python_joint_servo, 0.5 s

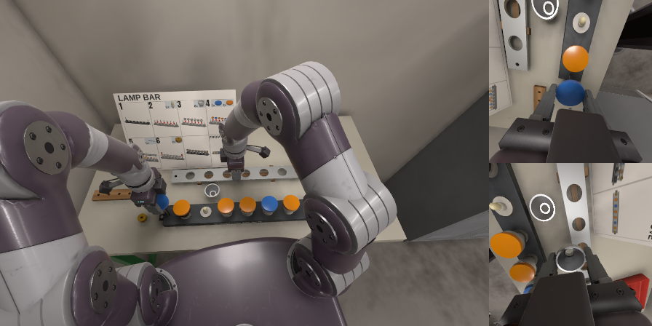R joints -22 14 30 104 -5 28 -55, 406 -59 117, 9 -1 -100, 99 -14 9, 53. L joints 1 0 30 123 0 28 -99, 323 194 134, -1 0 -100, -99 14 0, 52. Torso joints 730. Base. Camera 12 -13 744, 55 -10 -83, -19 -98 0
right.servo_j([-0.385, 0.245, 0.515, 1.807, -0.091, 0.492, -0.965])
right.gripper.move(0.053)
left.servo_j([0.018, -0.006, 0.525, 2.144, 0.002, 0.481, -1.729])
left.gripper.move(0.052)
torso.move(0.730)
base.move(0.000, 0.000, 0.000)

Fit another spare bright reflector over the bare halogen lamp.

right.servo_j([-0.740, 0.169, 0.525, 1.864, -0.128, 0.516, -0.577])
right.gripper.move(0.043)
left.servo_j([0.019, -0.006, 0.525, 2.144, 0.004, 0.481, -1.731])
left.gripper.move(0.042)
